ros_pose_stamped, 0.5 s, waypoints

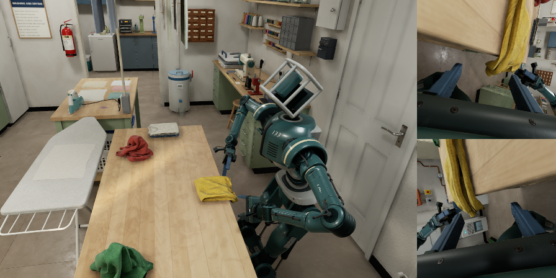R 288 -166 890, 33 82 -47, 7 -51 -85, 80. L 286 139 890, 33 -82 -47, -6 -52 85, 80. Base. Camera 639 1154 1790, -16 -88 -46, -99 17 2
right_pose: {position: {x: 0.2877, y: -0.1662, z: 0.8902}, orientation: {x: -0.855, y: 0.053, z: -0.162, w: 0.490}}
right_gripper: {position: 0.0799}
left_pose: {position: {x: 0.2856, y: 0.1390, z: 0.8901}, orientation: {x: 0.857, y: 0.055, z: 0.162, w: 0.486}}
left_gripper: {position: 0.0798}
base: {forward: 0.0000, left: 0.0000, turn_left: 0.000}

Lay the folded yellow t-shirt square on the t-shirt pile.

right_pose: {position: {x: 0.2876, y: -0.1087, z: 0.8783}, orientation: {x: -0.856, y: -0.057, z: -0.220, w: 0.464}}
right_gripper: {position: 0.0899}
left_pose: {position: {x: 0.2872, y: 0.0812, z: 0.8762}, orientation: {x: 0.855, y: -0.052, z: 0.224, w: 0.465}}
left_gripper: {position: 0.0898}
base: {forward: 0.0000, left: 0.0002, turn_left: 0.000}
